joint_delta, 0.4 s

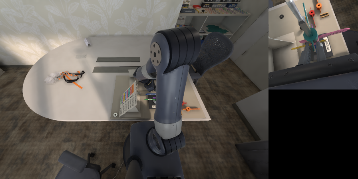R joints -19 33 107 -43 63 -44, 404 -24 233, 0 -64 -77, -100 0 1, 18. Torso joints 545. Base. Head 0 56. Camera 12 154 818, 56 0 -83, 0 -100 0

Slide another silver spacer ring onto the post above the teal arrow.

R486449482519565462500 B500500500
